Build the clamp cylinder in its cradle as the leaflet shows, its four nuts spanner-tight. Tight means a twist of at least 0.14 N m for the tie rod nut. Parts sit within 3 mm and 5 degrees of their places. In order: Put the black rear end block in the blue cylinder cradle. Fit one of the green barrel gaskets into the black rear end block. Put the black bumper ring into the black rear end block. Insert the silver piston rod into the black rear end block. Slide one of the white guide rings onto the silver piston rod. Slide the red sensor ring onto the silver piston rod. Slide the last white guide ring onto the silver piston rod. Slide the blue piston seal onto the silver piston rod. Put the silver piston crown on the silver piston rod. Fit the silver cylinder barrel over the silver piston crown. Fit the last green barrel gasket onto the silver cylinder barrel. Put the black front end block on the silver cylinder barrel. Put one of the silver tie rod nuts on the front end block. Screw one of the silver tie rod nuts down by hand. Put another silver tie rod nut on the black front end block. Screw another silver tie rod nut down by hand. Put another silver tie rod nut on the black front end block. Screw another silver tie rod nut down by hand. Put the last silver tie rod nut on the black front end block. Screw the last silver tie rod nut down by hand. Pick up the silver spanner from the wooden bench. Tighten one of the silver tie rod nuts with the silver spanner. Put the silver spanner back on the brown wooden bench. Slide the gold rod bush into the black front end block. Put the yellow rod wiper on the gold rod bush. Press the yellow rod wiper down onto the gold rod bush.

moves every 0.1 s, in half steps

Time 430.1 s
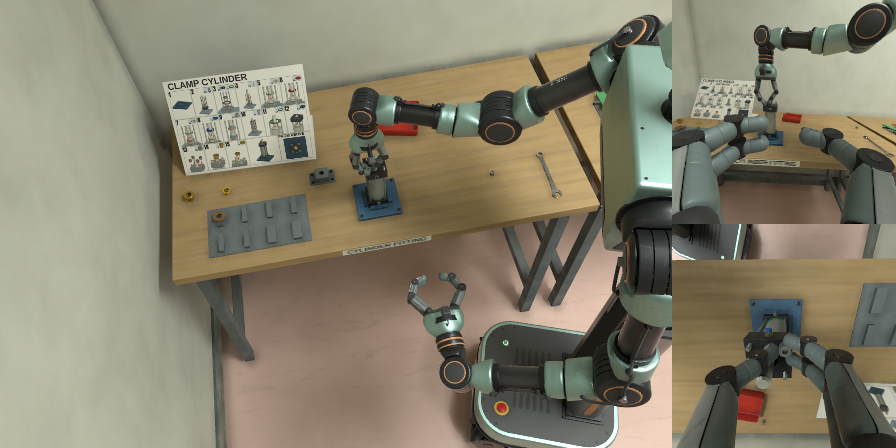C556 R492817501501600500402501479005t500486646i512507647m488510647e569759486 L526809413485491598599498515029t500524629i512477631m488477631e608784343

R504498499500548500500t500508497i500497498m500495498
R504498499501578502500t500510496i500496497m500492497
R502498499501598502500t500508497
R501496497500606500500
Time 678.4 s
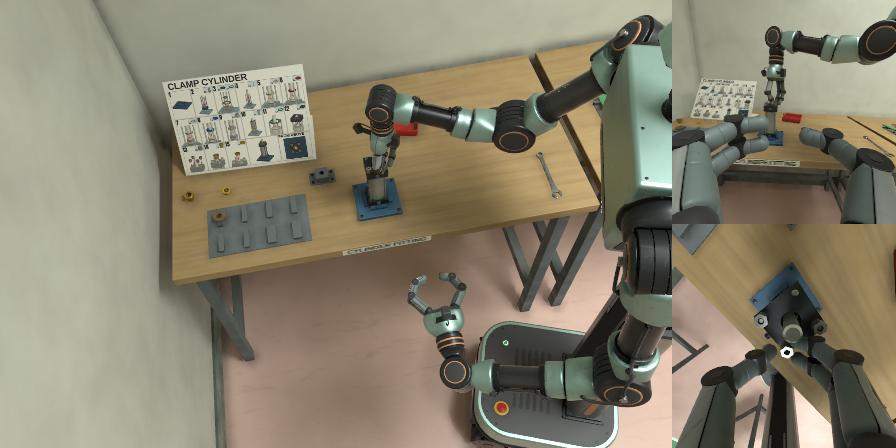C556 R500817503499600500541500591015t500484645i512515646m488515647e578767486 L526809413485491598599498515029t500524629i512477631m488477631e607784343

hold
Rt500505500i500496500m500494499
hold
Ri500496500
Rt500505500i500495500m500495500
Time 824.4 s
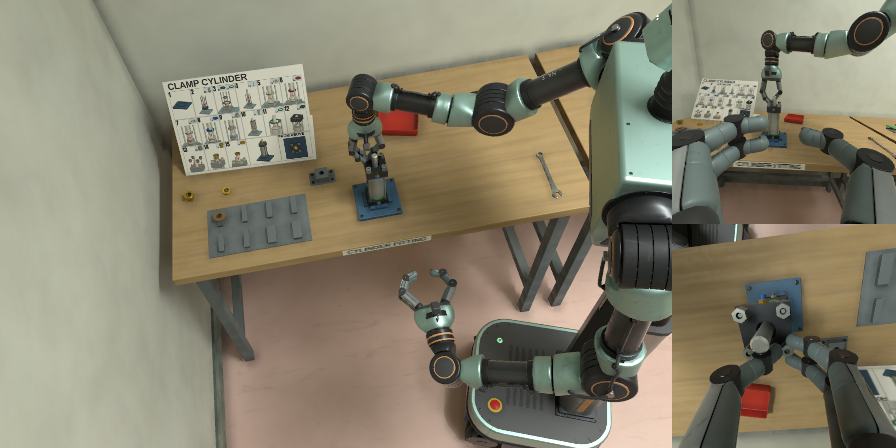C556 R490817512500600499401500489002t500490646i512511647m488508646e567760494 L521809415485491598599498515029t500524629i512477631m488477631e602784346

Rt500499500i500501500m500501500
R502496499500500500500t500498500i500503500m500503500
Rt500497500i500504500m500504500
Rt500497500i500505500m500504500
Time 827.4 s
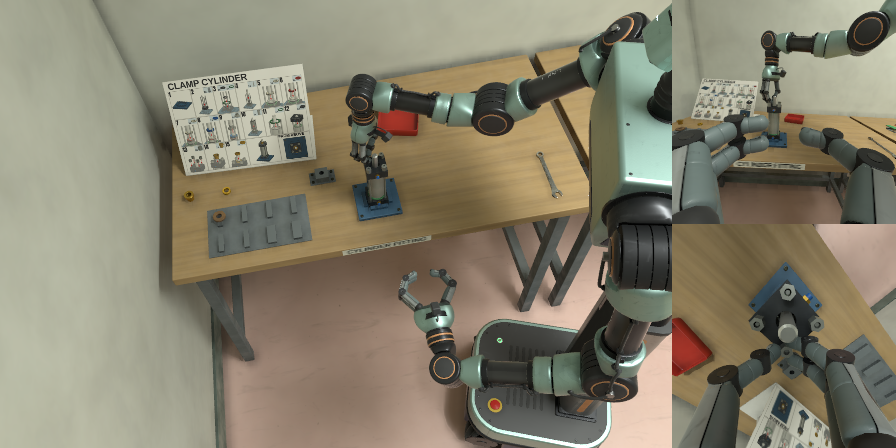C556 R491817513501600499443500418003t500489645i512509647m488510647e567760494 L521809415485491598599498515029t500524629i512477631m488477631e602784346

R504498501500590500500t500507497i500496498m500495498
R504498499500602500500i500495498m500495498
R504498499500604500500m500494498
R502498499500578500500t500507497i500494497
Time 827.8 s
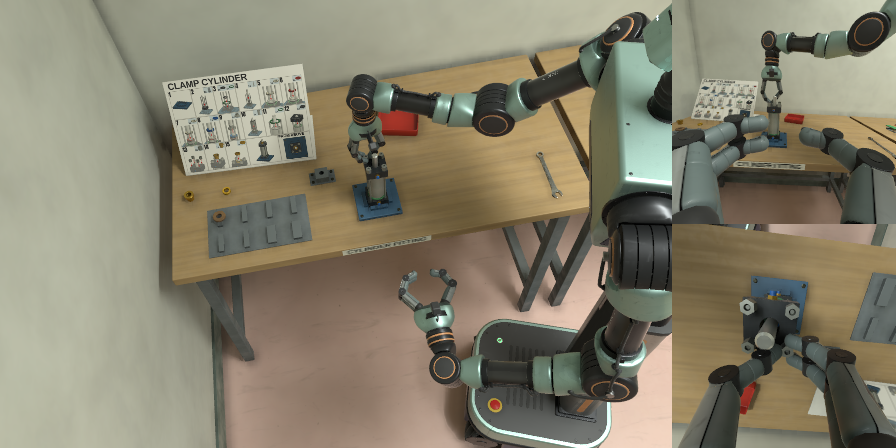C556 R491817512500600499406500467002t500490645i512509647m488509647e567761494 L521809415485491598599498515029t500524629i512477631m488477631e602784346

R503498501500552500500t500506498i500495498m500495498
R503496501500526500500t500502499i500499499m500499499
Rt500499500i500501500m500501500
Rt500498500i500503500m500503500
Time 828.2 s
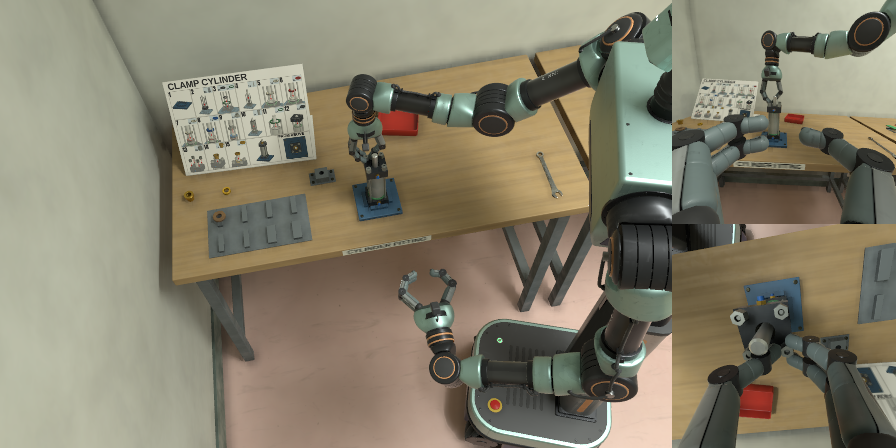C556 R491817512500600499400500491005t500489645i512510647m488510647e567761494 L521809415485491598599498515029t500524629i512477631m488477631e602784346

Rt500497500i500504500m500504500
R503498501t500496500i500504500m500504500
Rt500497500i500504500
Rm500502500
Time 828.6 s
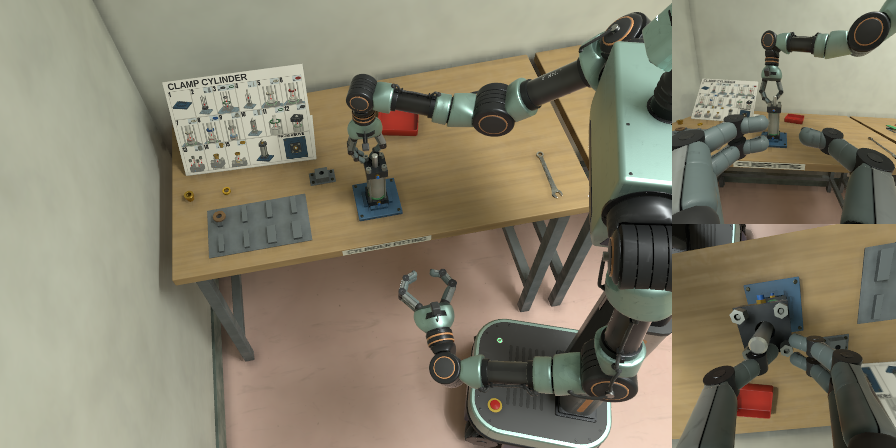C556 R490817512500600499400500490012t500485645i512514647m488514647e567760494 L521809415485491598599498515029t500524629i512477631m488477631e602784346

R503498501500498500500i500502500
R504498499500484500500
R504498499500466500500i500499500
R504498499500436500500i500499500
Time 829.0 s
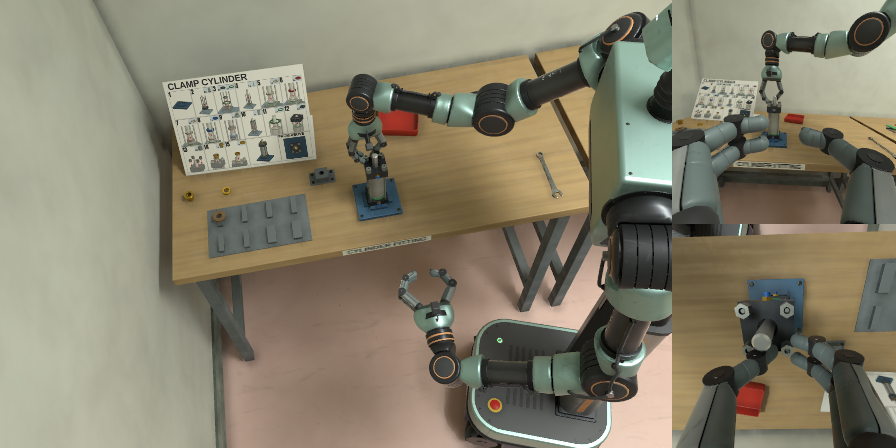C556 R491817512501600499402500479014t500485645i512515647m488515647e567761494 L521809415485491598599498515029t500524629i512477631m488477631e602784346

R503496501501410502500i500499500
R501496502501396502500i500501500
R501498504500398500500i500501500
R501498502500420500500t500499500
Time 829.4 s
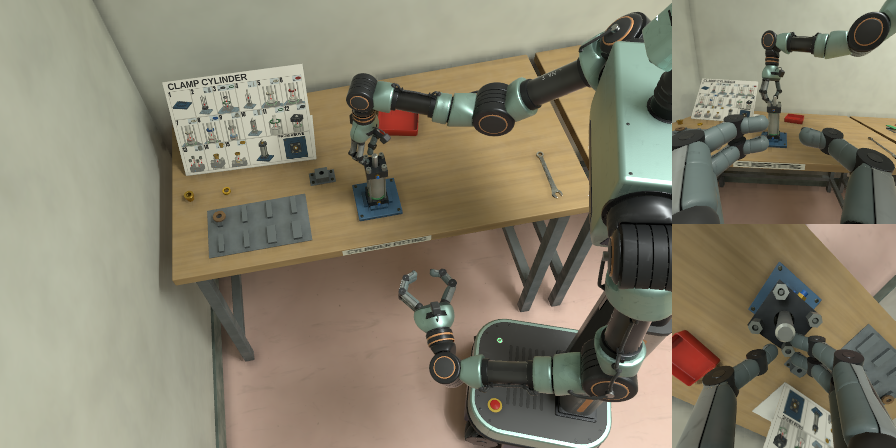C556 R491817514501600500444500417014t500485645i512515647m488515647e567761494 L521809415485491598599498515029t500524629i512477631m488477631e602784346

R502498499500448500500
R502498499500474500500
hold
hold
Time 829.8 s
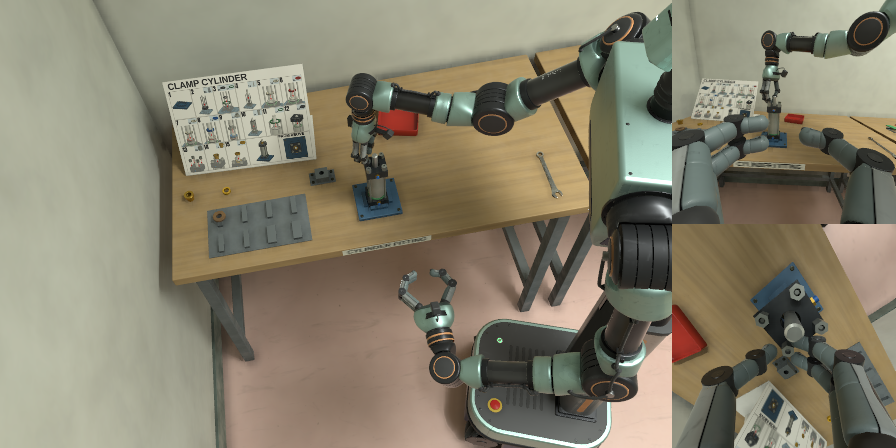C556 R491817514501600500459500409015t500484645i512516647m488515647e567760494 L521809415485491598599498515029t500524629i512477631m488477631e602784346

R504498499500500500500t500504500i500495500m500496500
Rt500505500m500495500
Rt500505500i500495500m500495500
Rt500505500i500494500m500495500
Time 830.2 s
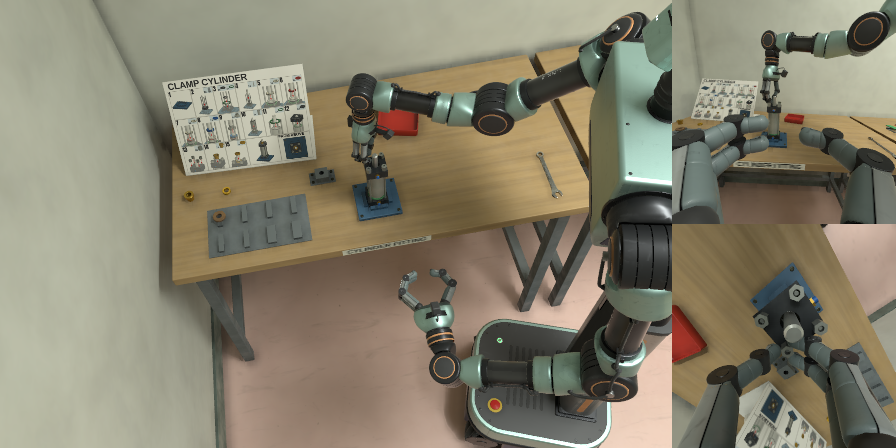C556 R491817514501600500459500409006t500488646i512511647m488511647e567760494 L521809415485491598599498515029t500524629i512477631m488477631e602784346

R503498501t500505500i500494500m500500499
Rt500500499i500494500m500501500
Rt500502499i500498499m500497499
Rt500505497i500496497m500493498
R503498501500502500500t500507498i500496497m500492498
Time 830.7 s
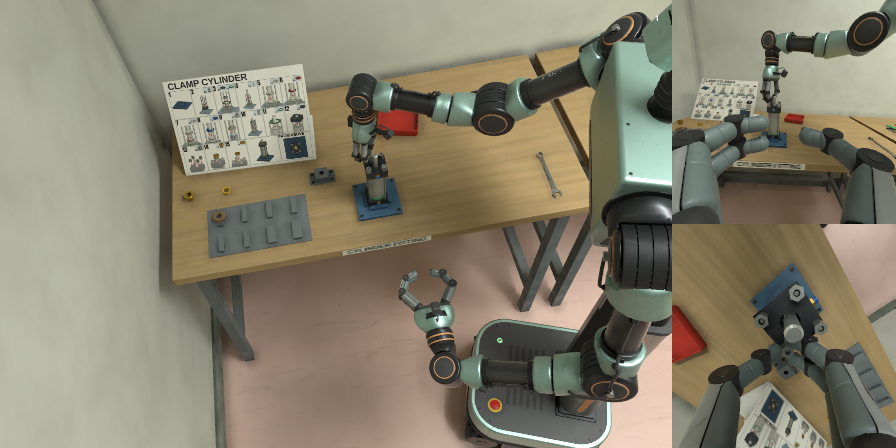C556 R491817514501600500459500409004t500489645i512509648m488511647e567760494 L521809415485491598599498515029t500524629i512477631m488477631e602784346

R503498501500516500500
R503498501500534500500t500506498i500495498
R504498499500564500500
R504498499500590500500
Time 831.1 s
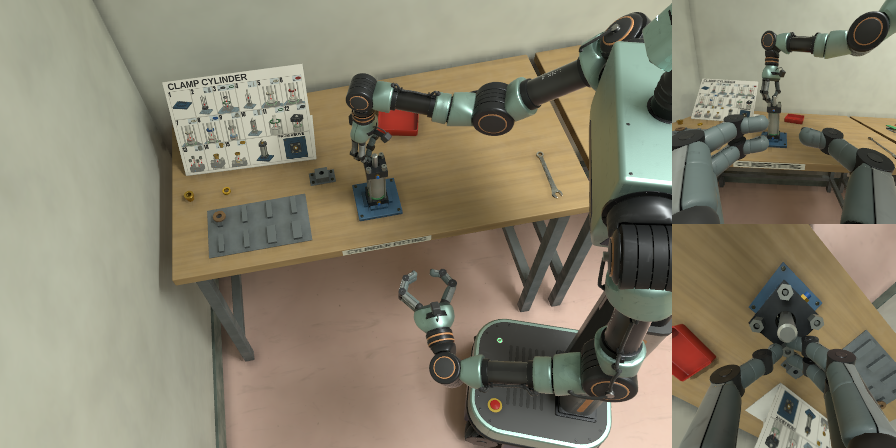C556 R491817513501600499437500422002t500491645i512509647m488510647e567760494 L521809415485491598599498515029t500524629i512477631m488477631e602784346

R504498499500602500500t500507497i500494498m500493497
R502498499500602500500
R502498499500578500500t500508496i500494497
R502496499500554500500t500506497i500495498m500494498
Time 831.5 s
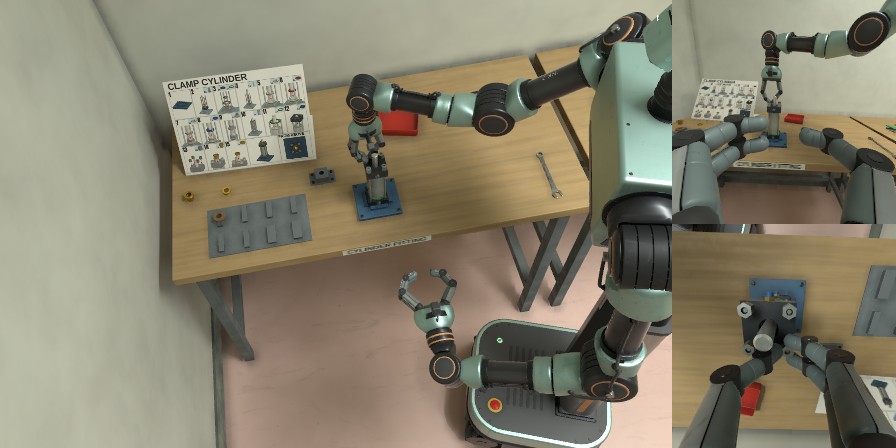C556 R491817512501600499402500479002t500490645i512508647m488510647e567760494 L521809415485491598599498515029t500524629i512477631m488477631e602784346

R503496501500526500500t500502499i500499499m500498499
Rt500499500i500501500m500501500
Rt500498500i500503500m500503500
R503498501501500502500t500497500i500504500m500504500
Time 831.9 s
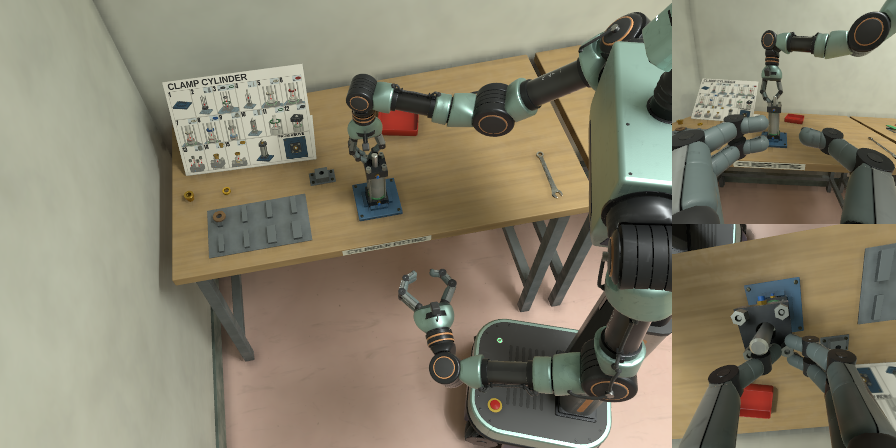C556 R491817512501600499400500490005t500489646i512510647m488511647e567761494 L521809415485491598599498515029t500524629i512477631m488477631e602784346

Rt500496500i500505500m500505500
Rt500496500i500506500m500503500
hold
Ri500504500
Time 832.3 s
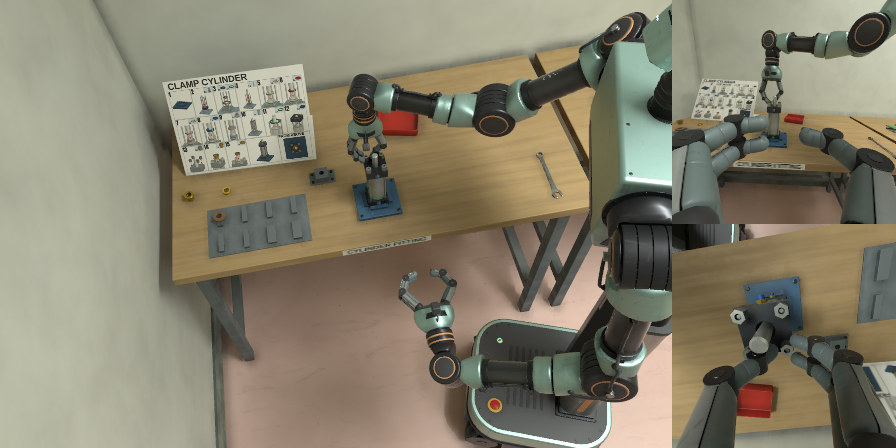C556 R491817512500600499400500490013t500485646i512515647m488515647e568761494 L521809415485491598599498515029t500524629i512477631m488477631e602784346

Ri500501500
R504498499500498500500i500499500
R504496499500484500500
R502498499500466500500
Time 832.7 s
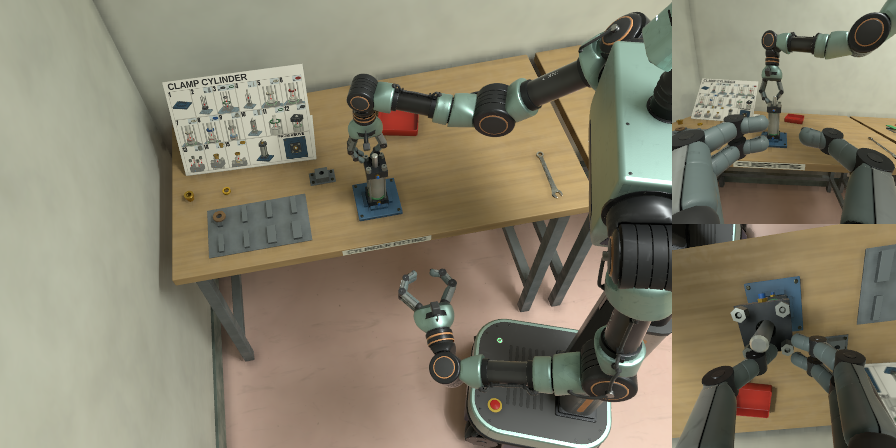C556 R491817512500600499401500486015t500484646i512516647m488515647e568761494 L521809415485491598599498515029t500524629i512477631m488477631e602784346

R500498500500436500500
R500498500500410500500
R500498500500398500500
R502498499500400500500
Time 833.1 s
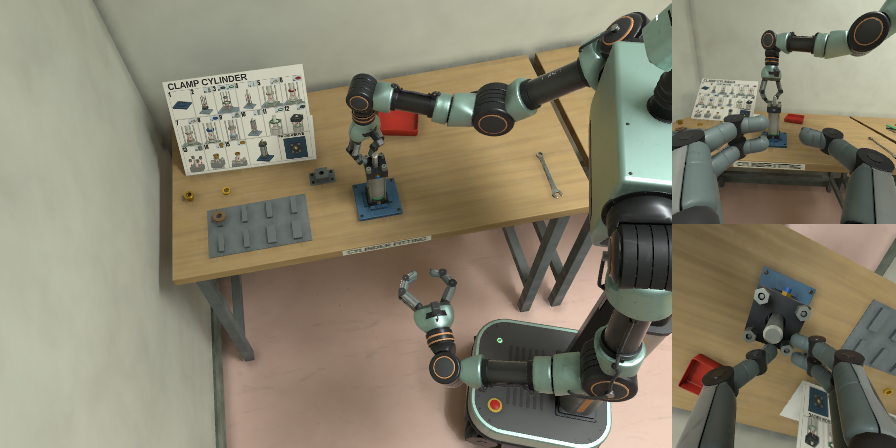C556 R491817513500600499419500442014t500484646i512515647m488515647e567760494 L521809415485491598599498515029t500524629i512477631m488477631e602784346

R503498501500420500500
R503498501500448500500
R503498501500476500500
hold
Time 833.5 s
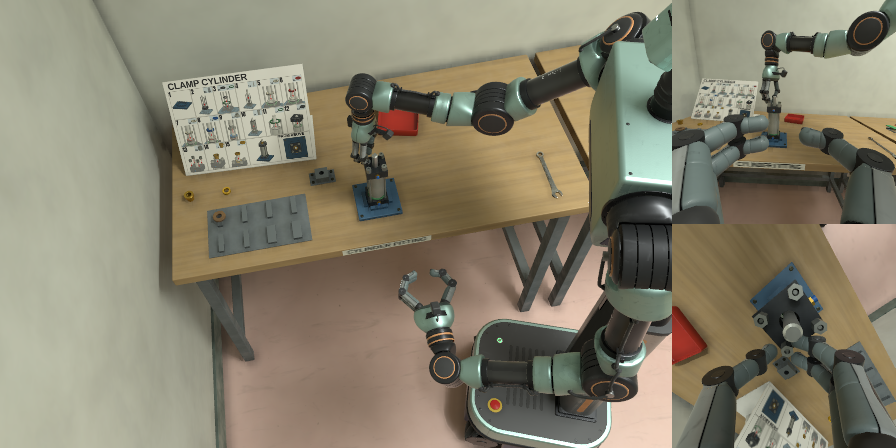C556 R491817514501600499458500409014t500484646i512515647m488515647e567760494 L521809415485491598599498515029t500524629i512477631m488477631e602784346

hold
Rt500504500i500496500m500495500
Rt500505500i500495500m500494500
Rt500505500i500495500
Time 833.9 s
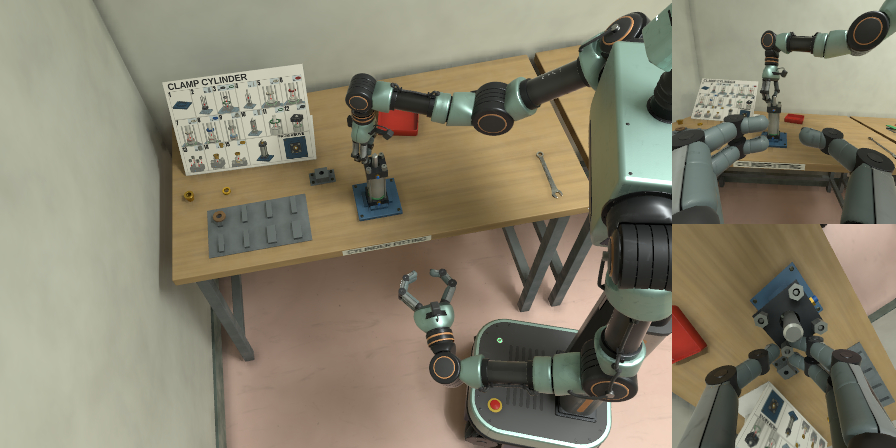C556 R491817514501600499458500409008t500488646i512513647m488511647e567760494 L521809415485491598599498515029t500524629i512477631m488477631e602784346

Rt500505500i500494500m500494500
Rt500505500i500494500m500499500
Rt500500499i500494499m500499499
Rt500503499i500497499m500496499
R503498501500514500500t500506497i500496497m500493497
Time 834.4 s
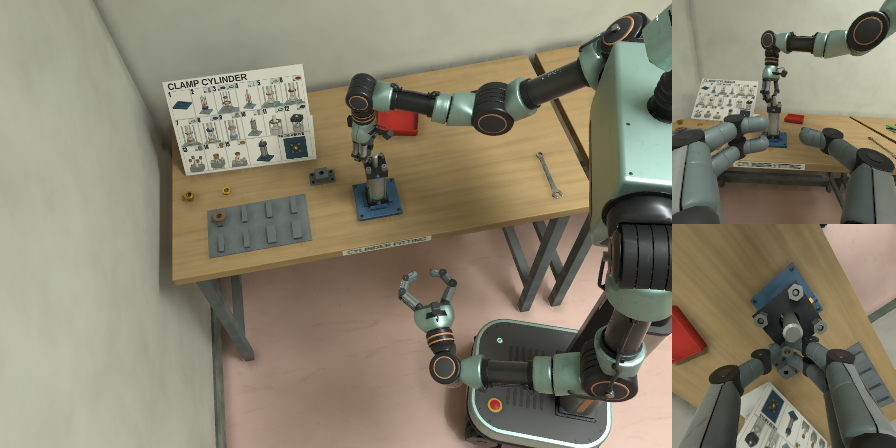C556 R491817513501600499458500409004t500489646i512510648m488510647e567760494 L521809415485491598599498515029t500524629i512477631m488477631e602784346

R503498501500534500500t500508497i500495497m500492497
R504496499500564500500
R504496499501590502500
R504496499501602502500
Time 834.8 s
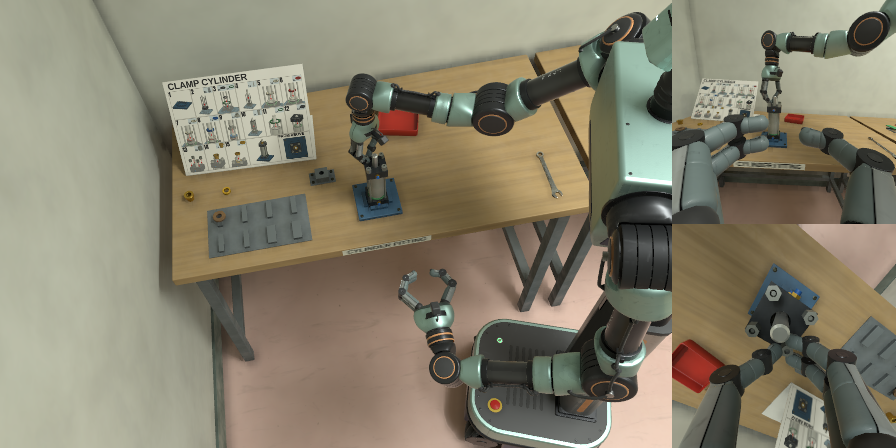C556 R491817513501600499431500428002t500490646i512509647m488509647e567761494 L521809415485491598599498515029t500524629i512477631m488477631e602784346

R504496499500602500500i500494498
R502496499500580500500t500508497
R502496499500552500500t500506497i500495498m500494498
R502496499500526500500t500502499i500499499m500498499
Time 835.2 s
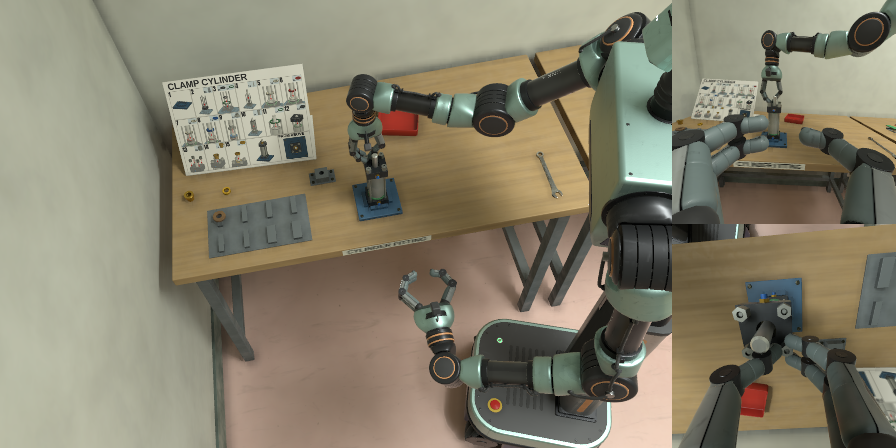C556 R491817512500600499401500487002t500490646i512509647m488508647e567761494 L521809415485491598599498515029t500524629i512477631m488477631e602784346

Rt500499500i500501500m500501500
Rt500498500i500503500m500503500
Rt500497500i500504500m500504500
R503498501t500496500i500505500m500505500
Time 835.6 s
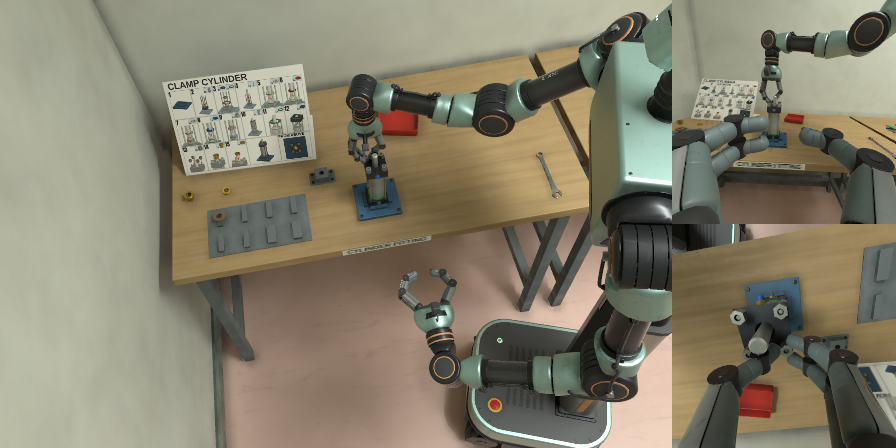C556 R490817512500600499400500491007t500487646i512512647m488511647e567761494 L521809415485491598599498515029t500524629i512477631m488477631e602784346

Rt500496500i500505500m500505500
Rm500503500
Ri500501500
hold
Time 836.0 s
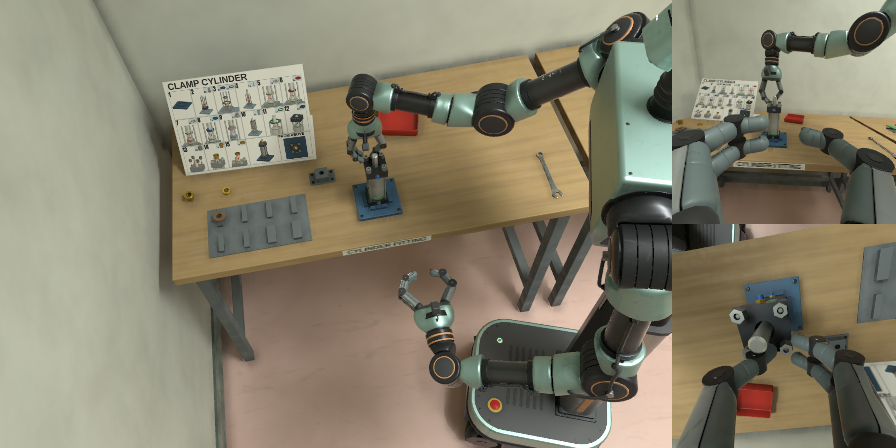C556 R490817512500600499400500491015t500483646i512516647m488515647e567761494 L521809415485491598599498515029t500524629i512477631m488477631e602784346

R504498499500496500500i500499500
R504498499500484500500
R502498499500466500500t500501500
R502498499500436500500
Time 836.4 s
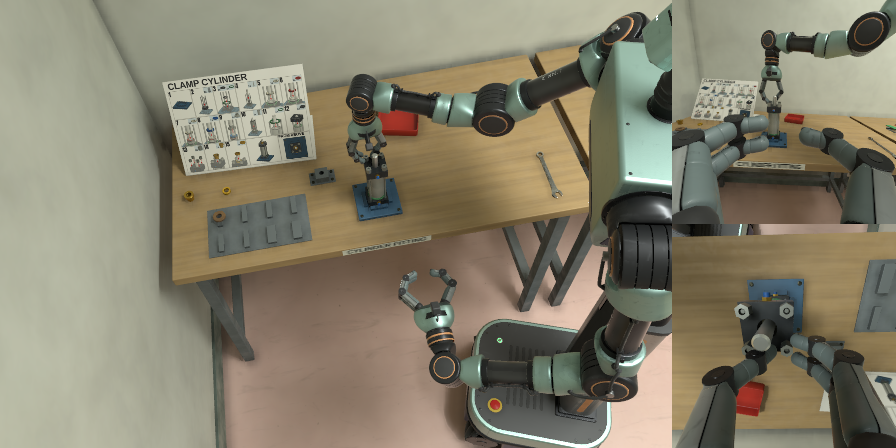C556 R491817512500600499404500473015t500484646i512515647m488515647e567761494 L521809415485491598599498515029t500524629i512477631m488477631e602784346

R503496501500410500500
R503498501500398500500
R501498504500400500500
R501498502500422500500
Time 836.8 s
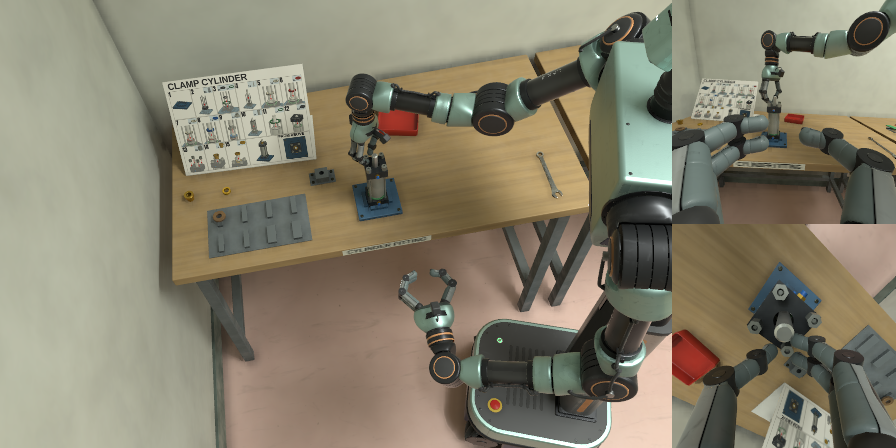C556 R491817513501600500444500417014t500484646i512515647m488515647e567760494 L521809415485491598599498515029t500524629i512477631m488477631e602784346

R503498501500450500500
R503500501500474500500
hold
hold
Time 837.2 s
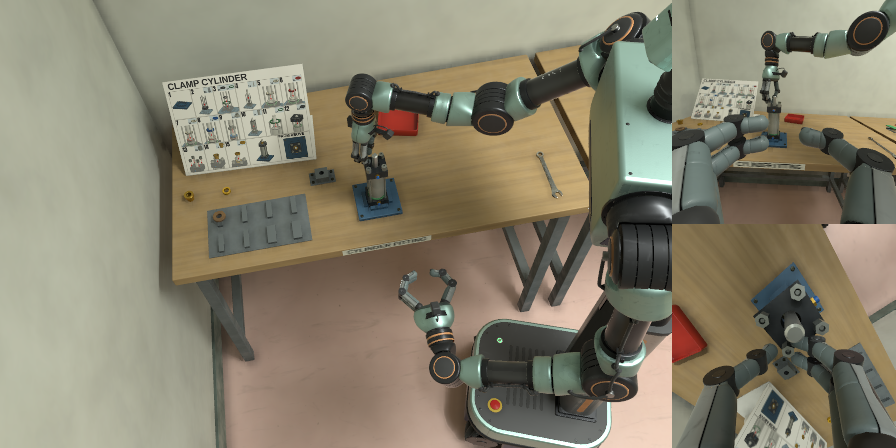C556 R491817514501600500459500409014t500484646i512515647m488515647e567760494 L521809415485491598599498515029t500524629i512477631m488477631e602784346

Rt500505500i500495500m500495500
Rt500506500m500494500
Rt500506500i500494500m500494500
Rt500506499i500494499m500494499
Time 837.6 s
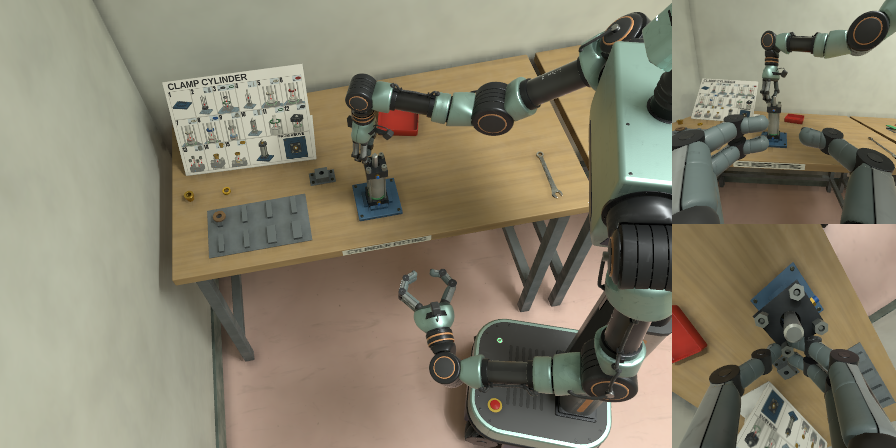C556 R491817514501600500459500409005t500489646i512512647m488511647e567760494 L521809415485491598599498515029t500524629i512477631m488477631e602784346

R504498499500502500500t500501499i500493499m500499499
R504498499500516500500i500493499
R504498499500534500500t500504498i500497498m500496498
R504496501501564502500t500509497i500497498m500493498
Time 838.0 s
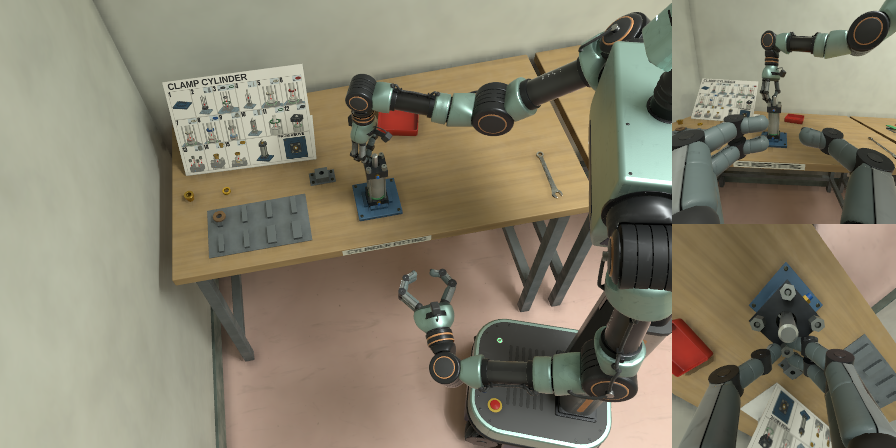C556 R491817513501600500443500418004t500489646i512509647m488510647e567760494 L521809415485491598599498515029t500524629i512477631m488477631e602784346

R504496501501590502500i500497498
R504496499500602500500i500496498
R501496497500600500500i500494498
R502496499500578500500t500508496i500493497m500492497
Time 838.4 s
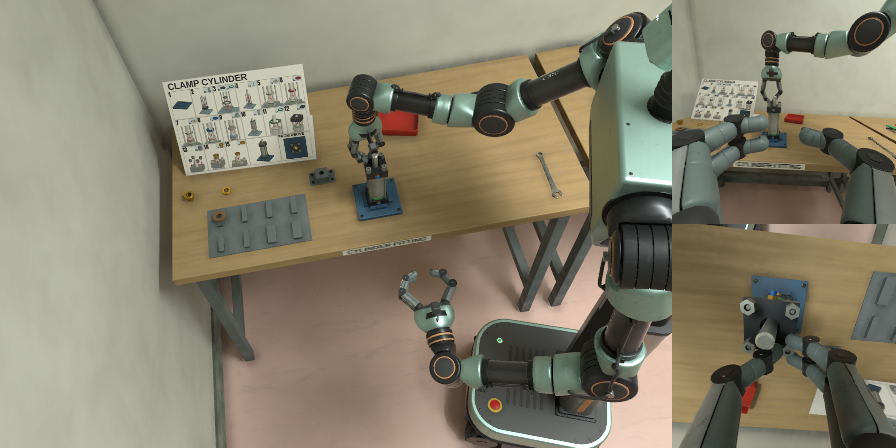C556 R491817512501600499403500474002t500491646i512510647m488510647e567761494 L521809415485491598599498515029t500524629i512477631m488477631e602784346

R502496499500550500500t500507497i500495498m500494498
R503496501500526500500t500502499i500499499m500498499
Rt500499500i500501500m500501500
Rt500498500i500503500m500503500
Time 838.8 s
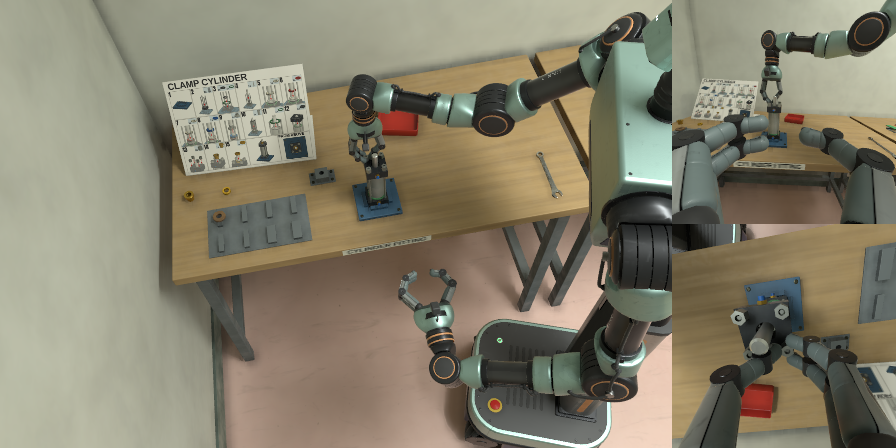C556 R491817512501600499400501491004t500489646i512510647m488510647e567761494 L521809415485491598599498515029t500524629i512477631m488477631e602784346

Rt500497500i500504500m500504500
R503498501t500496500i500505500m500505500
Rt500495500i500505500
Ri500504500
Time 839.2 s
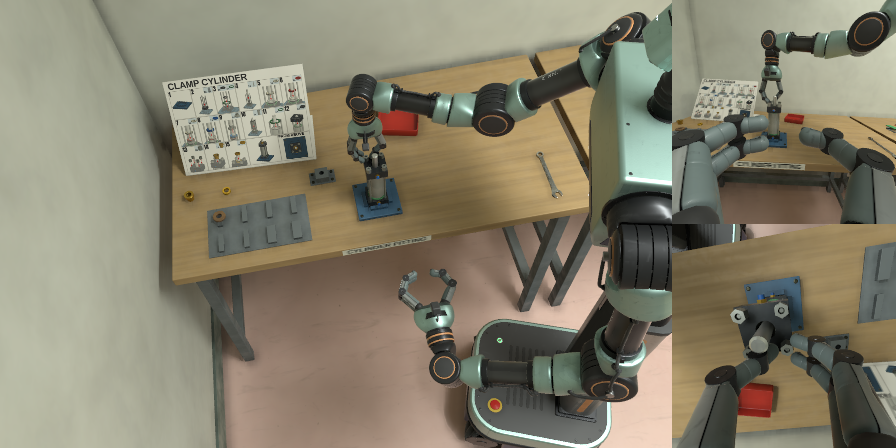C556 R491817512501600499400501490014t500485646i512516647m488515647e567760494 L521809415485491598599498515029t500524629i512477631m488477631e602784346

Rt500498499m500500499
Ri500499499
R504498499501498502500i500498500
R502498499501484502500
R502498499500466500500i500499500
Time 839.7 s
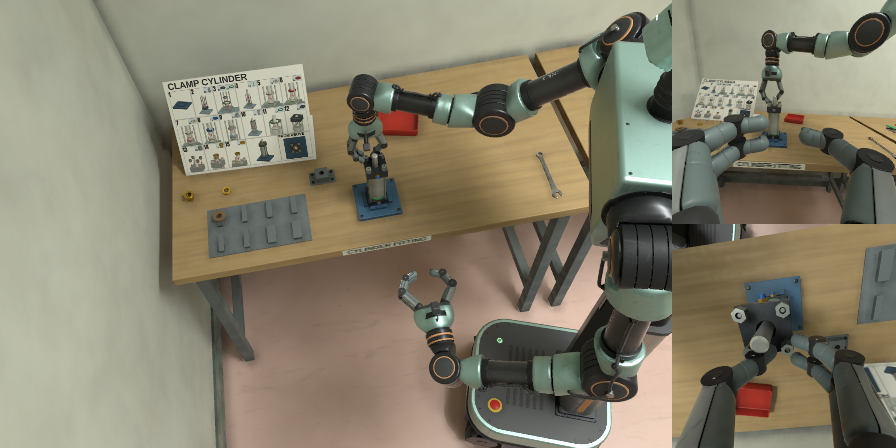C556 R491817512500600500401500486015t500484645i512516647m488515646e568761494 L521809415485491598599498515029t500524629i512477631m488477631e602784346

R500498500500436500500
R500498500500410500500
R500498500500396500500
R502498499500398500500
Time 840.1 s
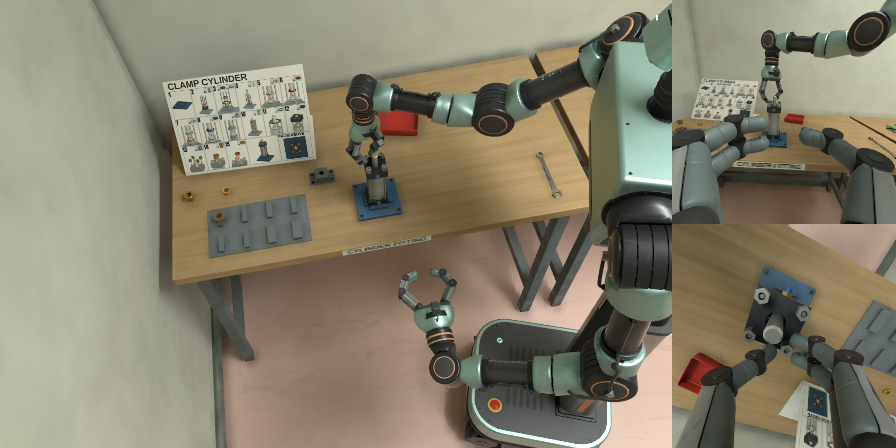C556 R491817513500600500425500433014t500484645i512515647m488515646e567760494 L521809415485491598599498515029t500524629i512477631m488477631e602784346

R503498501500422500500
R504498501500448500500
R504498501500474500500
R504498499
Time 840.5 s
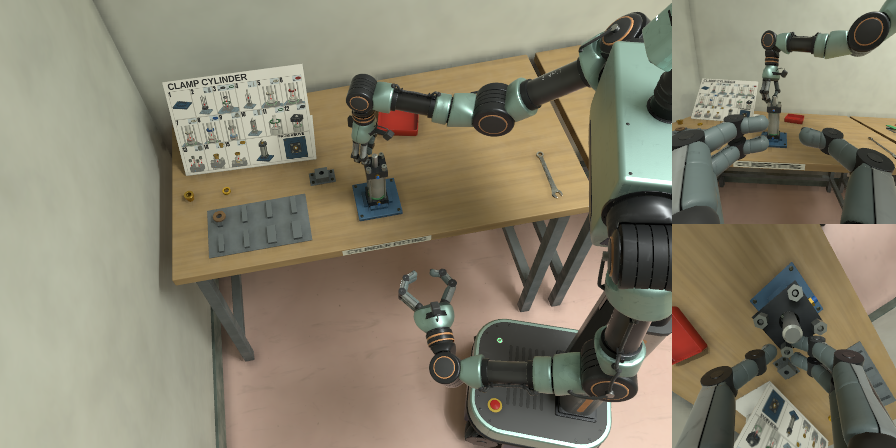C556 R491817513501600500458500409014t500484645i512515647m488515646e567761494 L521809415485491598599498515029t500524629i512477631m488477631e602784346

hold
Rt500503500i500496500m500497500
Rt500504500i500495500m500496500
Rt500504500i500495500m500496500
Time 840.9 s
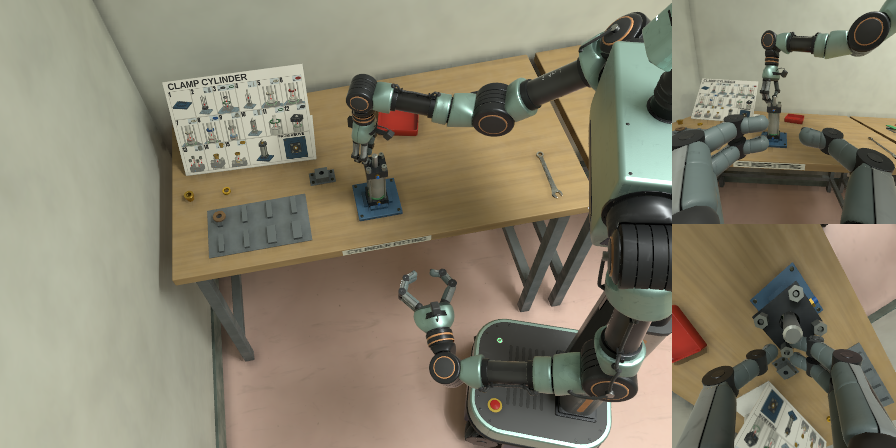C556 R491817513501600500459500409010t500486645i512513647m488513646e567760494 L521809415485491598599498515029t500524629i512477631m488477631e602784346

Rt500504500i500495500m500496500
Rt500504500i500495500m500495500
Rt500502500i500495500m500501500
R503498501500502500500i500499499m500499499
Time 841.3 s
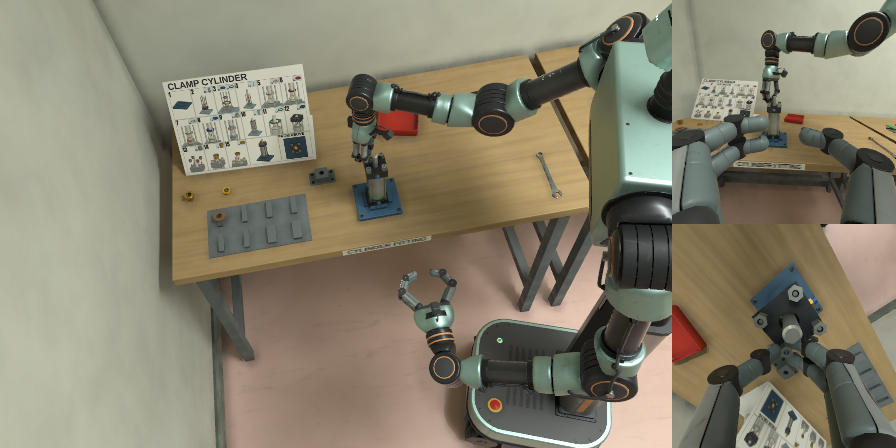C556 R491817513501600500459500409004t500488646i512508647m488511647e567760494 L521809415485491598599498515029t500524629i512477631m488477631e602784346

R503498501500516500500t500504498i500497498m500496498
R503498501500534500500t500506497i500497498m500494498
R502498499500564500500
R504498499500590500500i500496498
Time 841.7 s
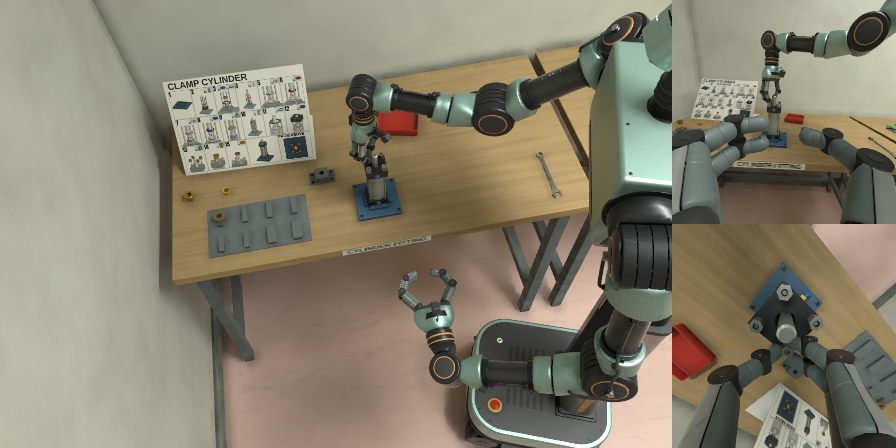C556 R491817513501600500437500422003t500490645i512508646m488510646e567760494 L521809415485491598599498515029t500524629i512477631m488477631e602784346

R504498499500604500500
R502498499500600500500m500495498
R502498499500578500500t500506498i500495499m500494498
R502496499501550502500t500505498i500496499m500496499
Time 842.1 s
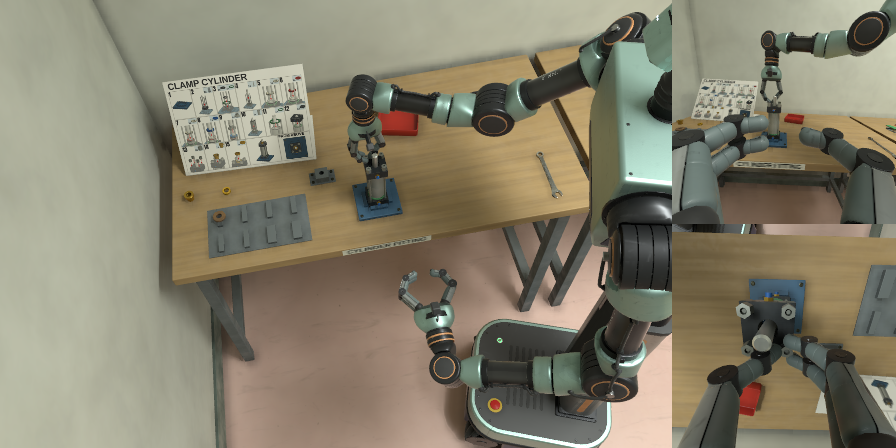C556 R491817512501600499403501474002t500489645i512507646m488510646e567760494 L521809415485491598599498515029t500524629i512477631m488477631e602784346

R502496499501526502500t500502500i500499500m500499500
Rt500499500i500501500m500501500
Rt500498500i500503500m500503500
Rt500497500i500504500m500504500
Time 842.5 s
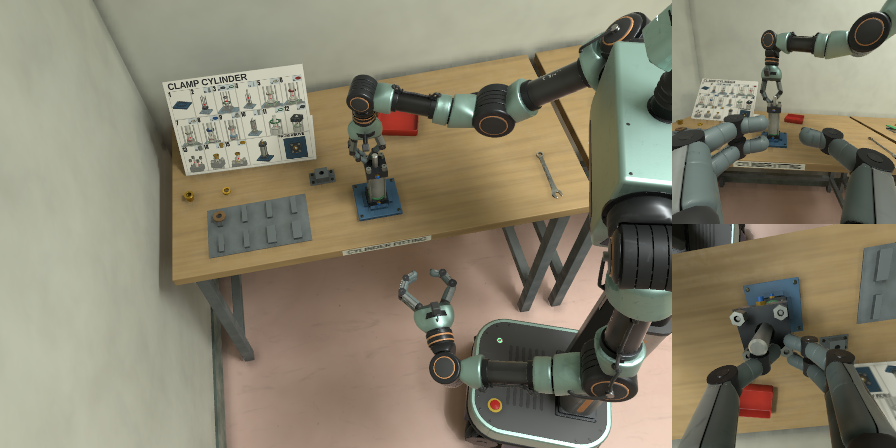C556 R490817511500600499400500491005t500488646i512508647m488511647e567761494 L521809415485491598599498515029t500524629i512477631m488477631e602784346

Rm500504500
Ri500503500
Ri500503500m500501500
Rt500500499i500502499
hold
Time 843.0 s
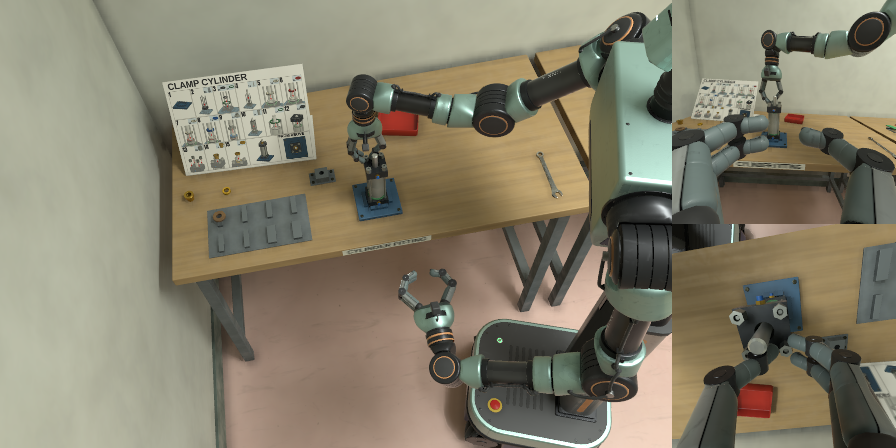C556 R490817512500600499400500490011t500486645i512513646m488514647e567761494 L521809415485491598599498515029t500524629i512477631m488477631e602784346

R504498499500498500500
R503500501500484500500i500499500
R503500501500466500500
R501498502500436500500i500501501
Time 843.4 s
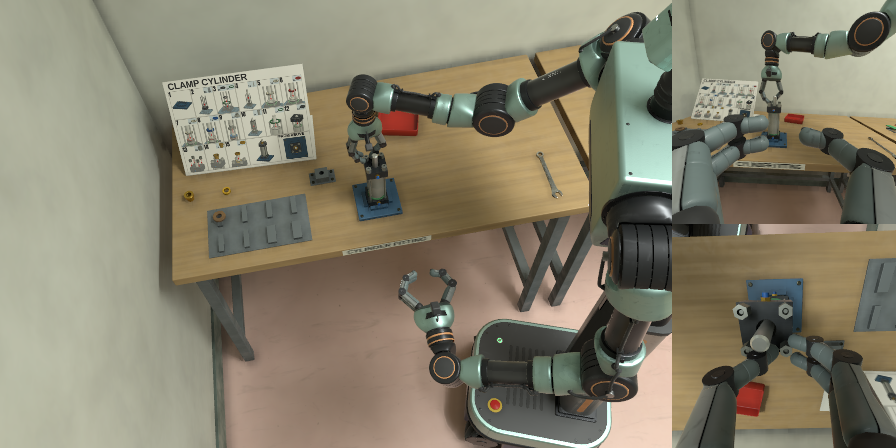C556 R490817512500600499402500479011t500486645i512513646m488514647e567761494 L521809415485491598599498515029t500524629i512477631m488477631e602784346

R503498501500410500500
R503498501500398500500t500499501
R503498501500398500500i500501500
R503498501500420500500t500499501i500501500m500501500
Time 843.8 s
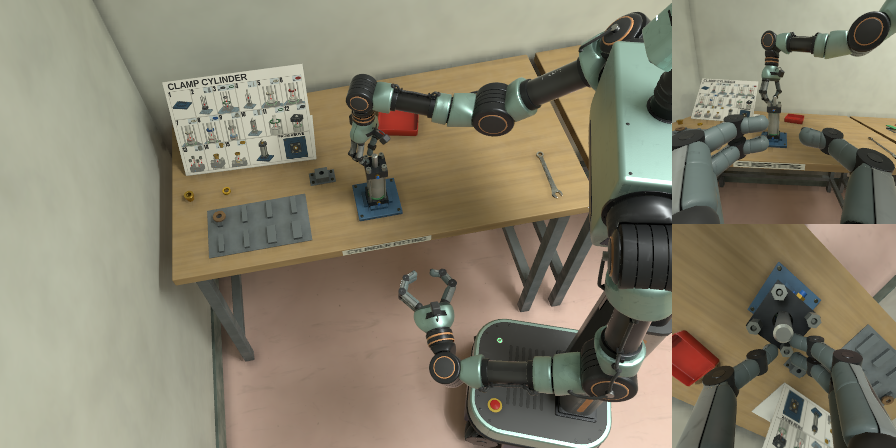C556 R491817513501600500444500417013t500485645i512514647m488514647e567760494 L521809415485491598599498515029t500524629i512477631m488477631e602784346

R503498501500448500500t500499500i500501500
R503498501500474500500
hold
hold
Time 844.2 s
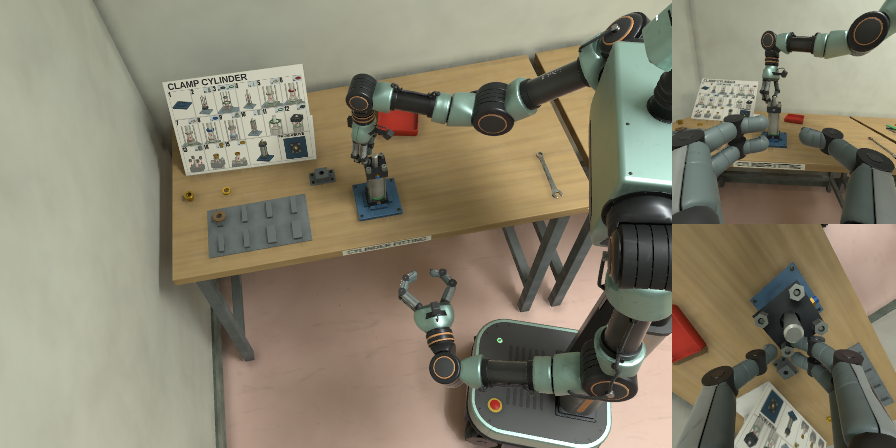C556 R491817514501600500459500409014t500484645i512515647m488515647e567760494 L521809415485491598599498515029t500524629i512477631m488477631e602784346

Rt500504500i500496500m500496500
Rt500505500i500495500m500495500
Ri500495500m500495500
Rt500505500i500494500m500495500
Rt500505500i500494500m500494500
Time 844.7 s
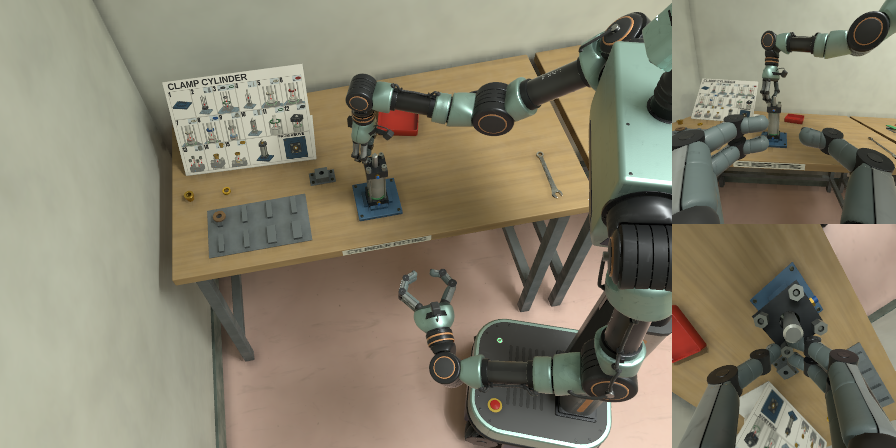C556 R491817513501600500459500409006t500488645i512511647m488511647e567760494 L521809415485491598599498515029t500524629i512477631m488477631e602784346

Rt500499500i500494500m500499500
Rt500503498i500497498m500497498
Rt500506497i500495497m500495497
Rt500509496i500495497m500493497
Rt500507497i500496498m500495498
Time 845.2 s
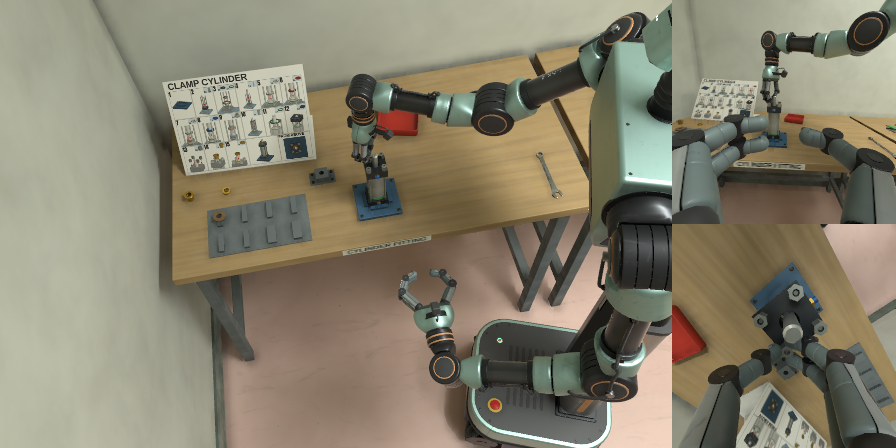C556 R491817513501600500459500409003t500490645i512509647m488510647e567760494 L521809415485491598599498515029t500524629i512477631m488477631e602784346

R503498501500502500500
R503498501500516500500i500495498m500495498
R502496499500534500500
R504496499500564500500m500494498
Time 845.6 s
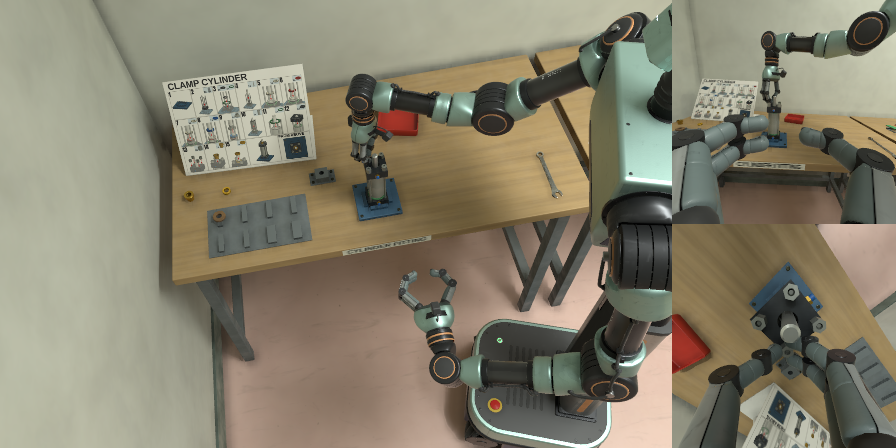C556 R491817513501600499448500415002t500490645i512509647m488510647e567760494 L521809415485491598599498515029t500524629i512477631m488477631e602784346

R504496499500590500500
R504496499500602500500
R504496499501602502500
R504496499501580502500t500508497i500494497m500494497
